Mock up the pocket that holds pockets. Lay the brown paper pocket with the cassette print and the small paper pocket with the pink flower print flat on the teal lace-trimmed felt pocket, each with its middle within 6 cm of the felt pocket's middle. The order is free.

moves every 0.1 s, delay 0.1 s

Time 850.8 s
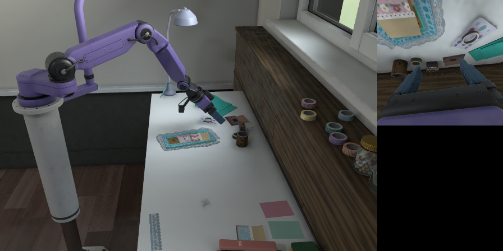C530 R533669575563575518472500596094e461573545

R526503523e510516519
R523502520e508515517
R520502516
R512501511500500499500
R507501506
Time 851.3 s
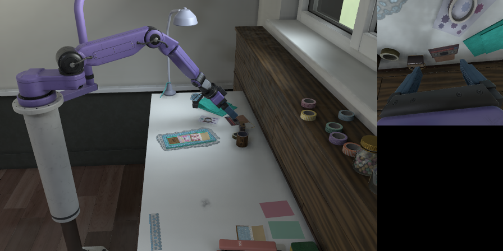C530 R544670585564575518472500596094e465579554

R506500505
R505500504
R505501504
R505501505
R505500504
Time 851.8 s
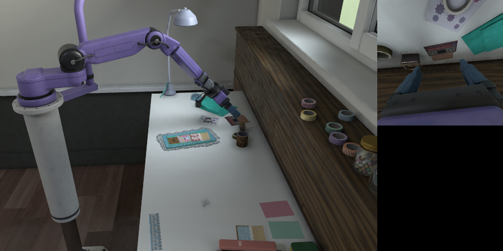C530 R547671588564574519472500596094e465581559

R506500503e500507501
R505501505e501508500
Re500506499
R501500502
hold
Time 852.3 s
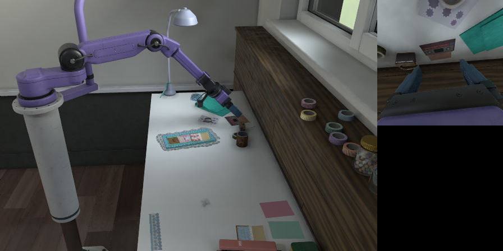C530 R549671589565574519472500596094e465584559

hold
hold
R503507502500500500500
R505514504500499499500
R506517504e501527497
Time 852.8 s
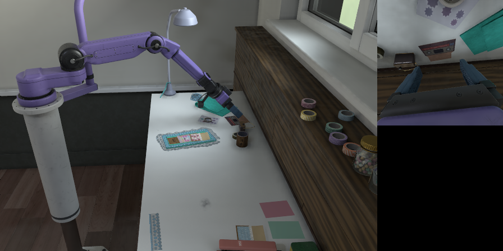C530 R550674590565573519472500596094e465588560

R506518503e500530495
R505519503e498532496
R504515502
R502510501
R500505501
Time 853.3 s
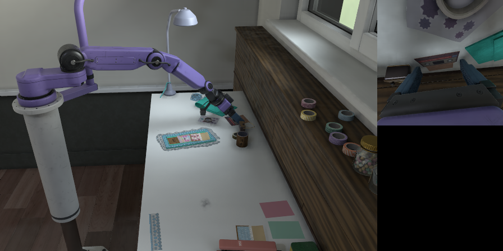C530 R552681591565573519471500596094e465601558

R501501500
hold
R500500500
hold
hold
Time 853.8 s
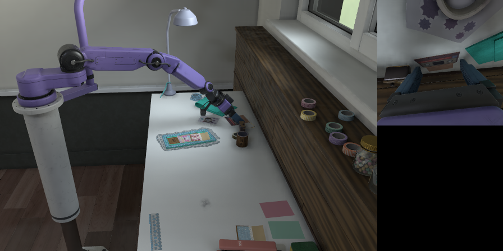C530 R553682591565573519471500596094e465601558

R500500500500500500487
R501501500
hold
hold
hold
R499493499e501492496
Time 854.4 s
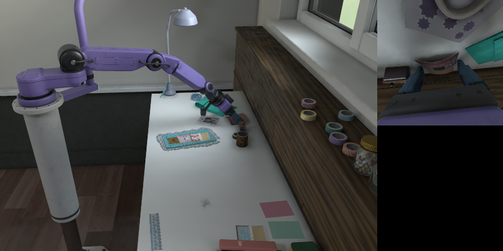C530 R553682591565573519471500596081e465601558

R497484499e501481494
R493475499
R489471498
R491481497
R496494499
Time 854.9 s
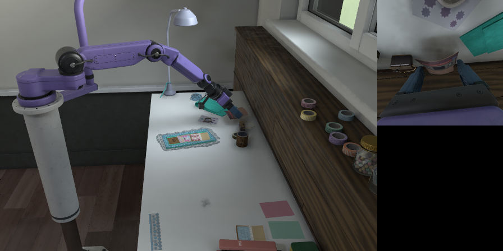C530 R549671590565573519471500596081e464588554

hold
hold
R490499492
R479498484
R472497479500501501500e485486477
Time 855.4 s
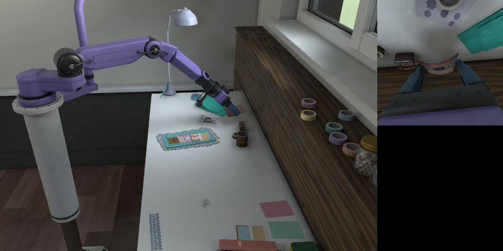C530 R546670588565573519472501596081e461587549

R469497480e483483480
R468498479500500501500e480485480
R463498475499500502500e476484477
R458497471e472481476
R456497469500500502500e470481476
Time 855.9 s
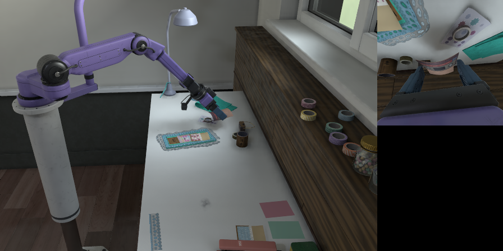C530 R530669577564575518472500596081e452580539

R456497470500500502500e468484477
R456497470499500502500
R456498470499500502500
R456502469500500502500e467488482
R456508469500501502500e470491485
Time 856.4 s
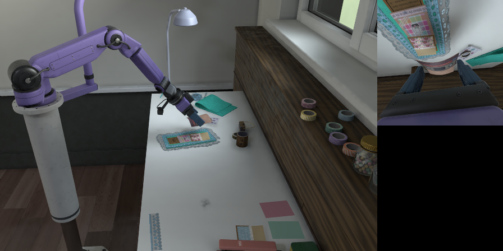C530 R503667559562577517472500596081e430570525

R462518474e479502491
R471527480e492511496
R482528488e503513500
R492523495e508513502
R498513498e506508502
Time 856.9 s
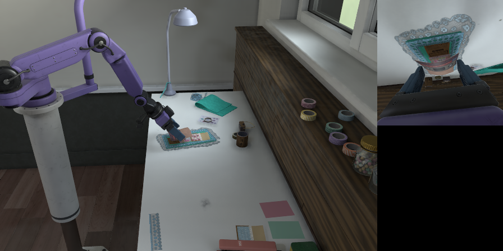C530 R487678548561577517473500596081e426575523

hold
R500500500
hold
R500500500500499500513
R500501500
hold
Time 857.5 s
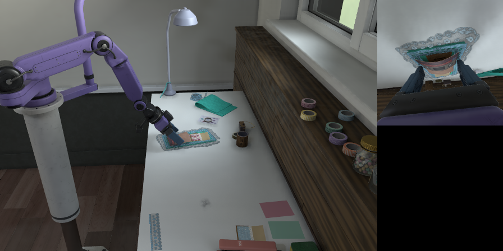C530 R487680547561578517472500596081e426575523

Re504499502
hold
hold
hold
R500489500
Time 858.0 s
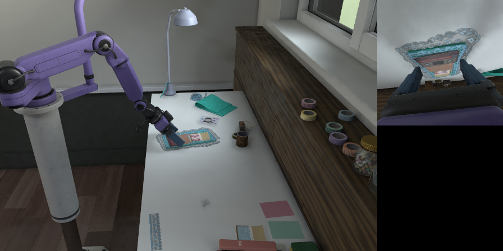C530 R487680548561578517472500596094e427575523

R500477500e501477499
R500467500e503466499
R500461500e501461498
R500459500e497461496
R500460500
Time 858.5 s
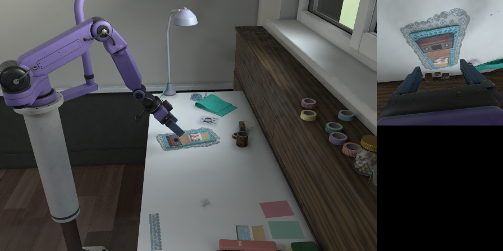C530 R487667547561578517472500596094e427561522

R501466500
R501474500
R500486500
hold
hold
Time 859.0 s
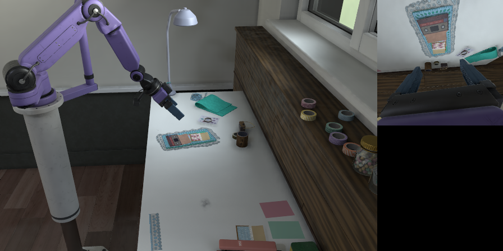C530 R487651548561578517472500596094e424548520

hold
hold
R500499500
hold
hold
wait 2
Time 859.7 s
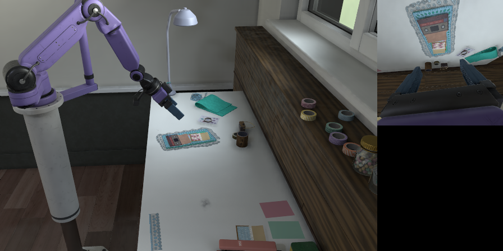C530 R487650547561578517472500596094e424548520

hold
hold
hold
hold
hold
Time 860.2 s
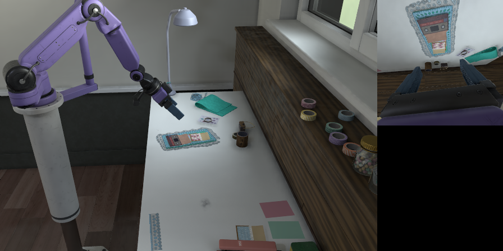C530 R487650547561578517472500596094e424548520

done
